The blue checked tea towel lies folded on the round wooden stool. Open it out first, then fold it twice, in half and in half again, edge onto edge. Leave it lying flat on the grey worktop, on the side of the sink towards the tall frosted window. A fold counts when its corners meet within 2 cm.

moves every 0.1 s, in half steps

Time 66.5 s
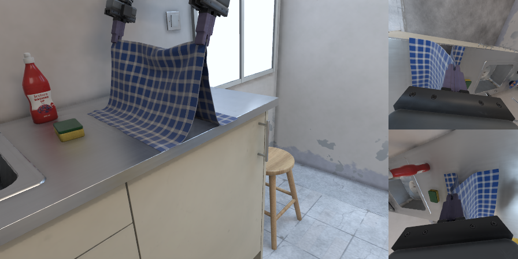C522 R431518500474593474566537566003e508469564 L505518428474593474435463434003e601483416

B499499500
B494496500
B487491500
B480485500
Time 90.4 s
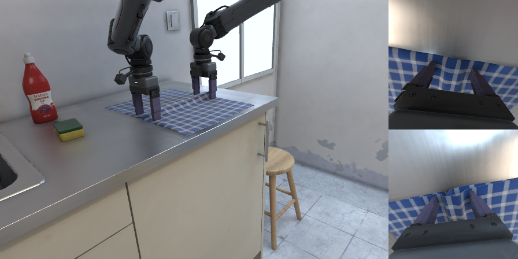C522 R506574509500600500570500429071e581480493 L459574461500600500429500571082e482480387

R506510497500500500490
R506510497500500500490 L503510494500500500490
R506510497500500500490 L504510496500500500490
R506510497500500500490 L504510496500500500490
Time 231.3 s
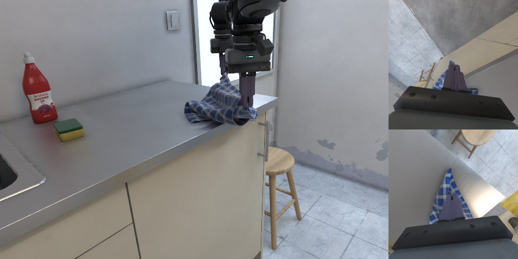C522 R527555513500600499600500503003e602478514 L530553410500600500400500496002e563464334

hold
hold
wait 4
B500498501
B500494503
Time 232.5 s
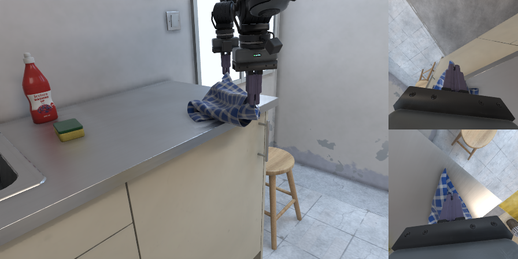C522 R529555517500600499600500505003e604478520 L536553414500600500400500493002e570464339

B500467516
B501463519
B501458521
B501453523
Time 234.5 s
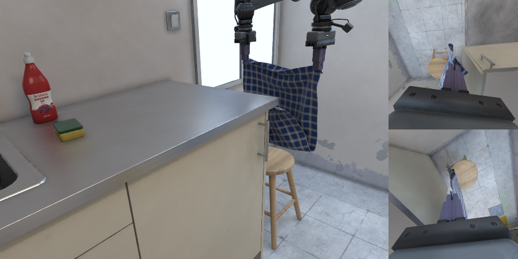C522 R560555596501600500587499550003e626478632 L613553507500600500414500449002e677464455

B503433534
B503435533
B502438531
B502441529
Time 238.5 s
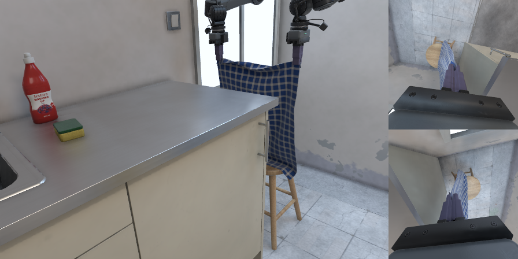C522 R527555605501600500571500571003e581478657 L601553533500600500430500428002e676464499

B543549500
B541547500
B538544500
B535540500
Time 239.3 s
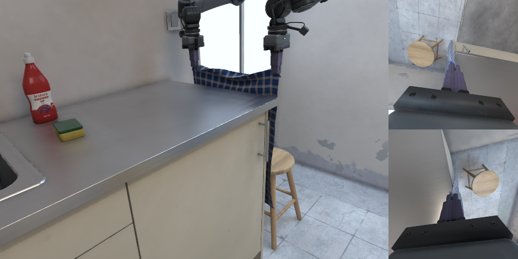C522 R497555569501600500571500571003e551478622 L571553497500600499430500428002e647464465

B507508500
B503503500
B505505499
B512511499
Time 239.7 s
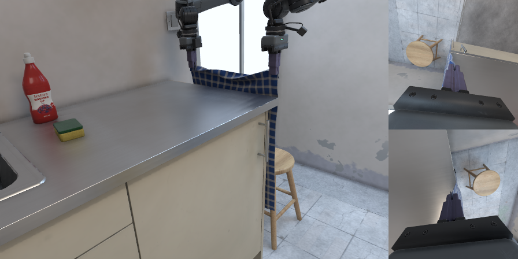C522 R495555567501600500571499571003e549478619 L569554495500600500430500428002e644464461

B520517500
B526523501
B531529500
B537534500
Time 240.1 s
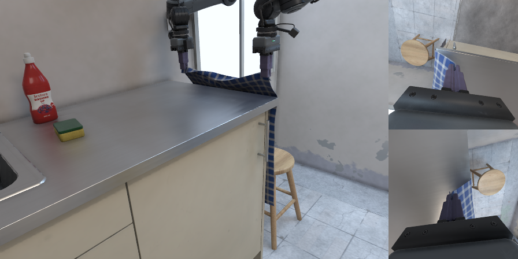C522 R484555557501600500571500571003e538478609 L558554485500600500430500428002e633464451

B541537500
B544540500
B547543499
B549545499
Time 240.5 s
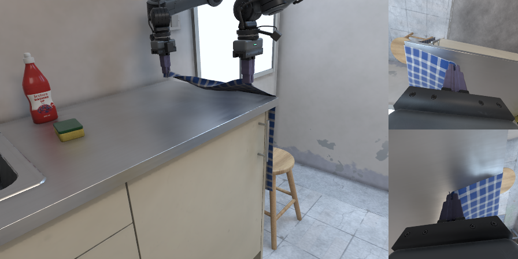C522 R465555539501600500571500571003e519478591 L539554467500600500430500428002e614464433

B550545500
B550545500
B549544500
B547543500
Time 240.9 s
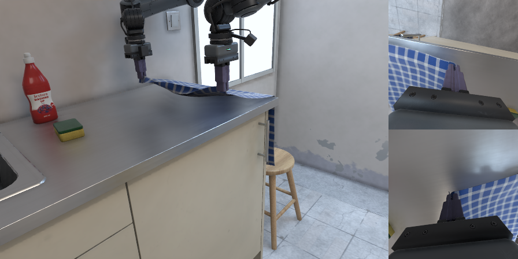C522 R443555518501600500571500570003e497478571 L516553446500600500430500428002e592464413

B544540500
B541537500
B537533500
B532529500
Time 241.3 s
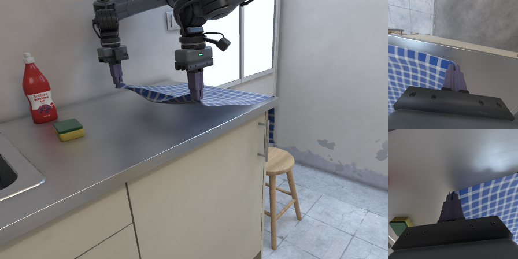C522 R424555501501600500571500571003e479478554 L498553429500600500430500428002e574464396

B526524500
B520518500
B513512500
B506506500
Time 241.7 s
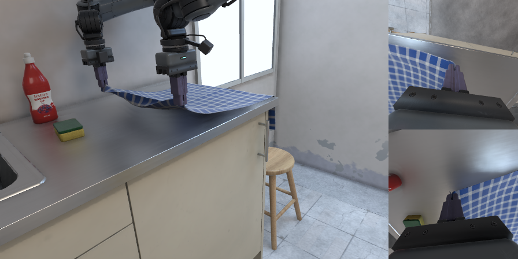C522 R415555492501600500571500571003e470478545 L488553420500600500430500428002e564464388

hold
hold
hold
hold
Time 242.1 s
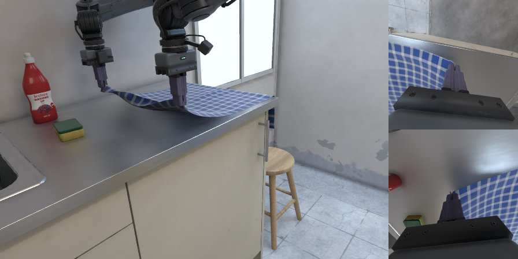C522 R415555493501600500571499570003e469478545 L489553420500600500430500428002e564464387

hold
hold
hold
hold
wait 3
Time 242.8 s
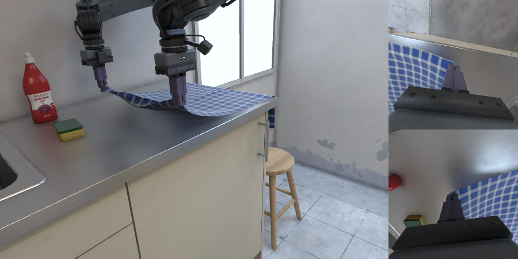C522 R415555492501600500571500571003e469478545 L488553420500600500430500428002e564464387

R489512489496500504500 L489512489
R478524477491500508500 L478526477
R468530470489500511500 L468536470
R465534464487500513500 L464540466
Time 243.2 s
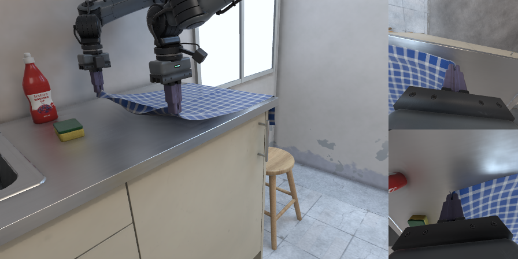C522 R412558489497600496571505570003e468477546 L485557417500600500430500429002e562467391

R462536461486500514500 L464540463
R462536461487500515500 L465540461
R462536461487500515500 L464540463
R464534463486500514500 L465538464
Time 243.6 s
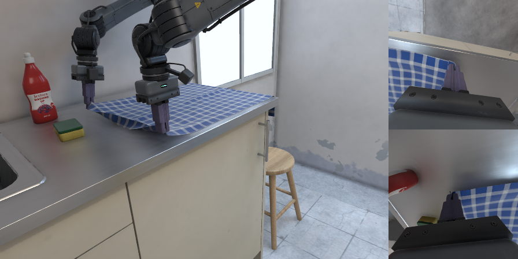C522 R403567480486598485569520569003e465475543 L476568408500600500430500428002e554473394

R469528471489500511500 L471532470
R479520479493500510500 L479524479
R489510489496500507500 L489512489
hold
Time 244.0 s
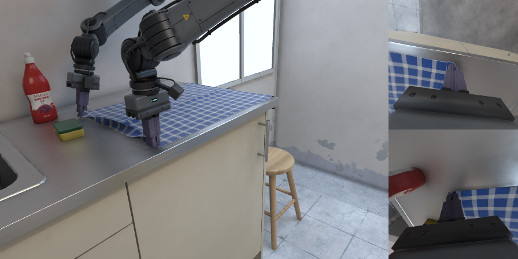C522 R398572475480596480568529568003e464475539 L471573403500600500430500429002e548476393

hold
R499500499
hold
hold
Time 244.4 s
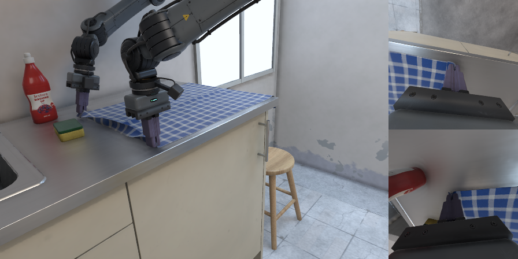C522 R398572475479596479568529568003e464475539 L471573403500600500430500428002e549476393

hold
hold
hold
L501502501
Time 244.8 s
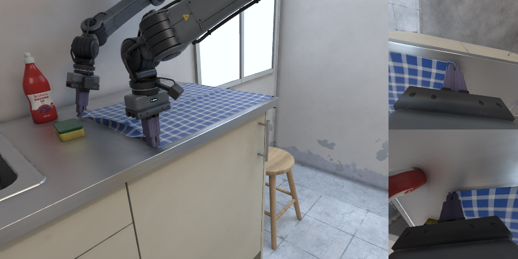C522 R398572475479596479568529568003e464475539 L471573403500600500430500428002e549476393

hold
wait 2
R500500500500500500535 L500500500500500500521
hold
hold
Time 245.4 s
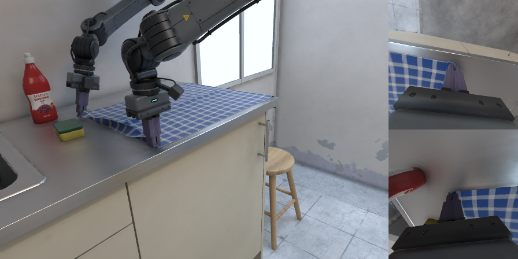C522 R398572475479596479568529568003e464475539 L472573403500600500430500429002e549476393

hold
hold
hold
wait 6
R501500501
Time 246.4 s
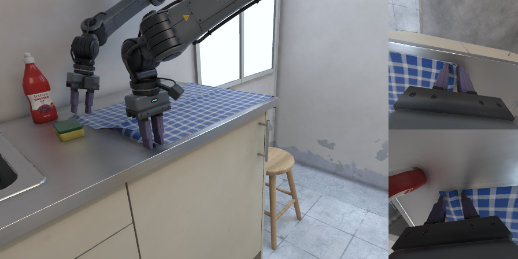C522 R398572475479596479568529568038e464475539 L472573403500600500430500428023e549476393

hold
hold
hold
R499494499 L489500486503500500500
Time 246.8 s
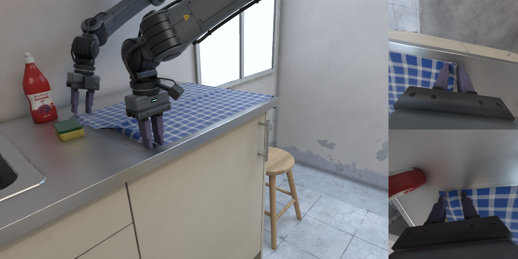C522 R398572475479596479568529568038e464475540 L472573403500600500430500429023e549476393

R499484499499500499505 L479500470
R497478500 L471500464
R500478500500500500504 L466500466
R501478501 L466500466
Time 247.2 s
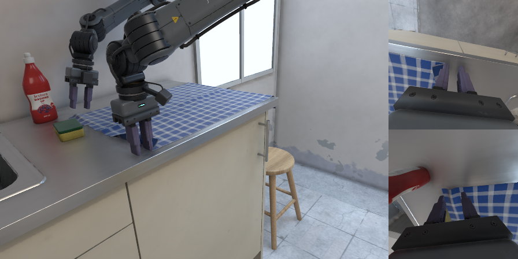C522 R398567475479596479568529567038e464475542 L465573395500600501430501428023e543479394

R501476501500500500507 L469496466500500500508
R501474501503500497500 L482478481
R504472501504500496506 L499458501500500500521
R503470503506500494500 L514442517
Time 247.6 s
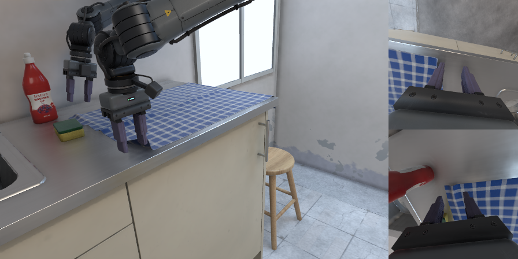C522 R398561475481596481568527568048e464475544 L462567392500600501430501429044e541481397

R504470507507500493500 L522436529500500500508
R503474503507500493500 L521446527
R501484501 L515462519
R500492500 L508480509499500499500
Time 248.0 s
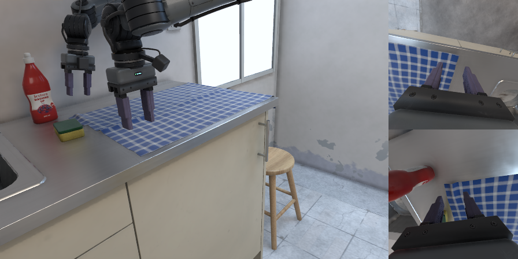C522 R399556476485598485569522569048e463474542 L466556397499600501430500429050e545481409

R500498500501500499505
hold
hold
hold
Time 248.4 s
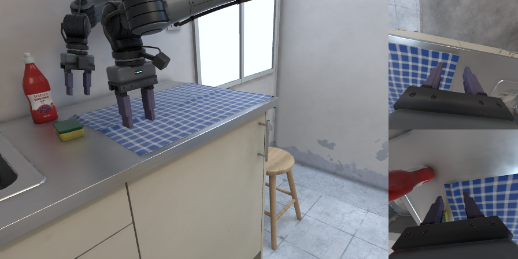C522 R399556476485598485569521569050e463474542 L466556397500600500430500429050e545481410

R501500501500500500505
R500500500500500500497
hold
hold
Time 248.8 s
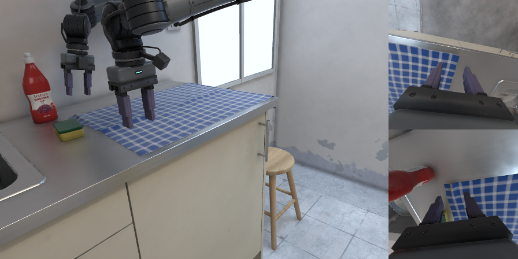C522 R399556476485598485569521569050e463474542 L466556398500600500430500429050e545481410

hold
B499499500
B493498502
B483495506
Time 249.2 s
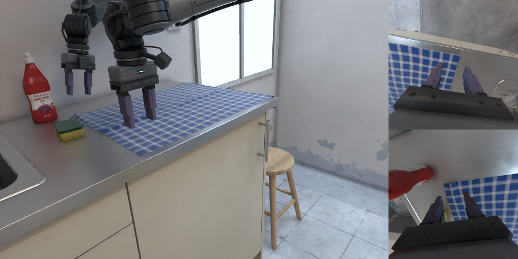C522 R399556476485598485569521569050e464474542 L467556398500600500430500428050e546481410

B470491511
B459488515
B451485518
B445483520
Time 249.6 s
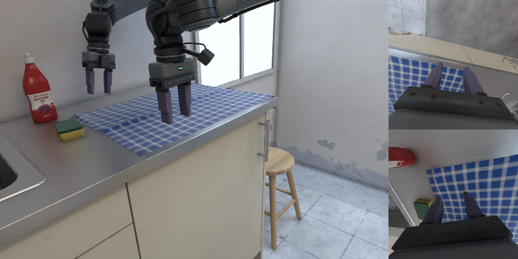C522 R420556476486598485566521573050e478474545 L491556402500600500434500425050e565481417

B442482521
B441482521
B444483520
B449484519
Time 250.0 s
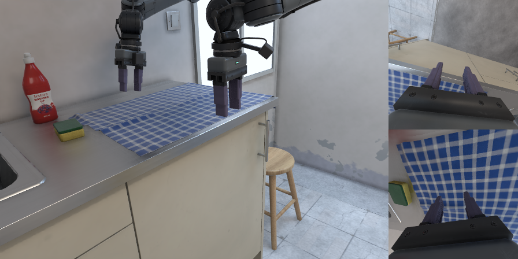C522 R446556479487598484561521577050e499474551 L522556409500600501439501421050e595481428

B456486516
B465489513
B476493509
B488497504
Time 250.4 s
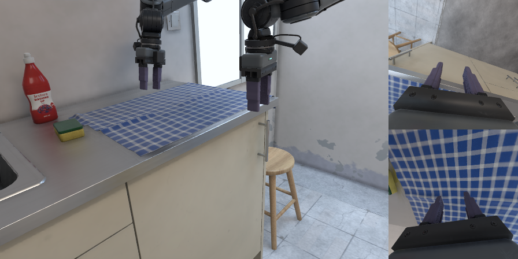C522 R460556481488598483558521579050e512474555 L539556413500600501442500419050e613481437

hold
hold
hold
hold
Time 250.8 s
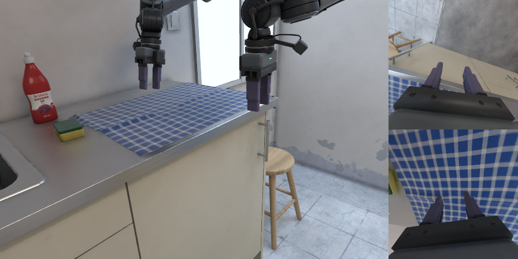C522 R459556480488598483558521579050e513474555 L538556413500600500442500419050e614481437

hold
hold
R493504524503502497500 L490504521500502500500
R485510551504504496500 L475510546500506500500
R476514576509508494500 L465514570500508500500
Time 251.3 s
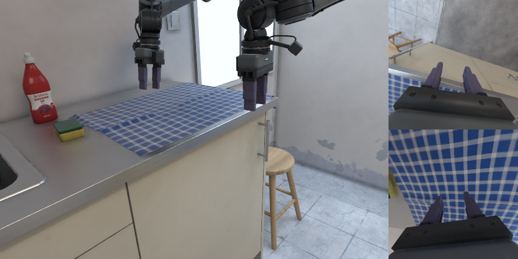C522 R458557486489598485560518578050e512474557 L536557418500600500440500420050e614481434

R473518587510510493500 L458516586500508500500
R471518596510510490500 L452518591500510500500
R469518600510510490500 L454520593500510500500
R471518596510510490500 L456518590500510503500
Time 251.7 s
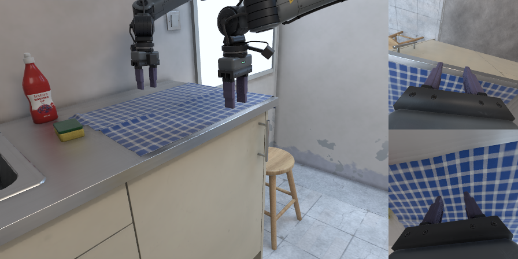C522 R452561507495600493566508574050e509471563 L526561438501600500434500425050e608483425

R475516589511508492500 L459516584501510501500
R481512569509506494500 L468514565500508500500
R485508548504504496500 L475508546
R494506523 L490504521500502500500
